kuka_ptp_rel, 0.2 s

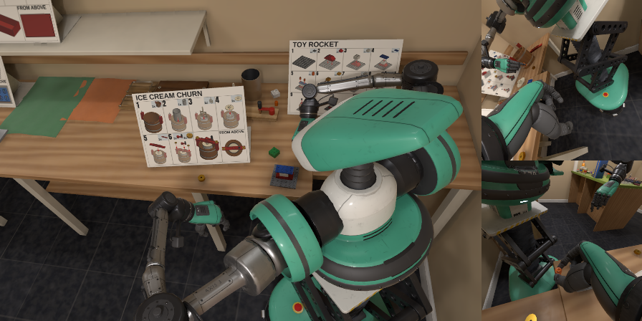R joints 98 51 -98 107 134 -80 -50, 330 -108 118, -48 -13 -87, -30 95 2, 3, tips 15 34 124, 16 59 125, 6 45 62, -10 43 56, -22 42 51. L joints 59 110 -61 129 133 -74 -94, 275 316 121, 0 0 -100, 26 97 0, 29, tips 15 -16 124, 15 -77 125, 6 -43 74, -10 -40 66, -22 -39 59. Torso joints 206. Base. Camera -219 371 1076, 57 -21 -79, -49 -86 -12

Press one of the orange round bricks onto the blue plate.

R: PTP_REL {A1 -0.87, A2 -4.14, A3 0.14, A4 -3.02, A5 -0.24, A6 6.70, A7 5.70}
R: GRIP(0.0)
L: PTP_REL {A1 0.03, A2 0.08, A3 -0.03, A4 0.07, A5 0.03, A6 0.02, A7 -0.04}
L: GRIP(29.6)
